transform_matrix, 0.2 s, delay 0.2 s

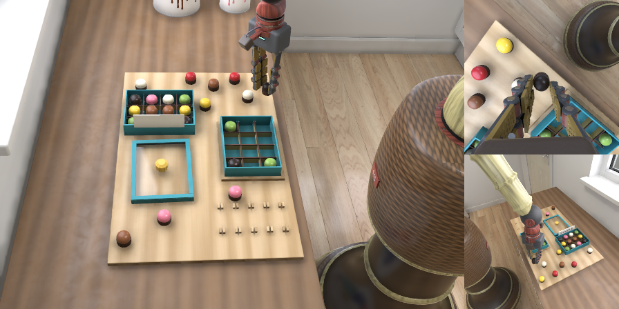R 462 -233 872, -7 0 -100, -77 64 5, 27. Base. Camera 572 798 1722, -3 -68 -74, -100 -3 7
matrix: -0.638 -0.767 -0.070 0.462 -0.768 0.640 -0.005 -0.233 0.049 0.051 -0.998 0.872; gripper: 0.027
base: 0.000 0.000 0.000

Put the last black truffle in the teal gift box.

matrix: -0.364 -0.919 -0.153 0.465 -0.929 0.370 -0.011 -0.194 0.066 0.138 -0.988 0.874; gripper: 0.025
